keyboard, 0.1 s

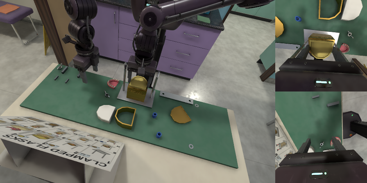R -157 482 468, 1 100 0, 36 0 93, 74. L 66 480 446, 0 100 0, -97 0 22, 78. Base. Camera 1466, 10 77 63, 99 -12 0

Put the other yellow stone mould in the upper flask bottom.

L> f1 q1 z14
